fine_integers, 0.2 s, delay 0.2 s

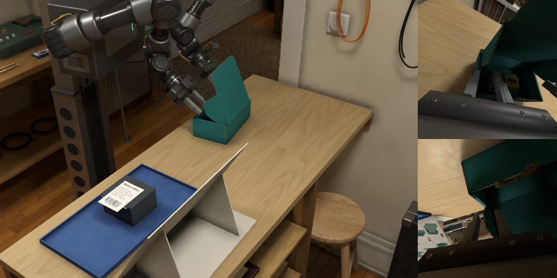R 513 -106 974, 81 -4 -58, 13 99 11, 34. L 514 84 966, 77 -20 -60, -13 -98 17, 33. Base. Camera 1173 -1489 1879, -34 75 -56, 91 41 -1
51337,-10592,97406,2030,21851,425,3355,51380,8422,96591,26338,-547,12828,3325,0,0,0

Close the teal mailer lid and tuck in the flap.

49547,-10947,101009,3712,23939,830,3806,49995,10199,99389,28017,50,10391,4564,-27,0,3
